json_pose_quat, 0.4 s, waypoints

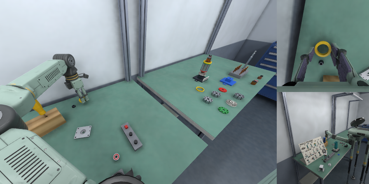R 827 114 38, 0 -1 -100, -86 -50 0, 50. Base. Head -23 39. Camera 235 -33 479, 72 -30 -63, -39 -92 0
{"arm": {"position": [0.827, 0.114, 0.038], "rotation": [0.003, 0.867, -0.498, 0.003], "gripper": 0.050}, "base": [0.000, 0.000, 0.000], "head": [-0.399, 0.679]}

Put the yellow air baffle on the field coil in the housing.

{"arm": {"position": [0.807, 0.097, 0.090], "rotation": [-0.001, 0.865, -0.501, -0.006], "gripper": 0.041}}
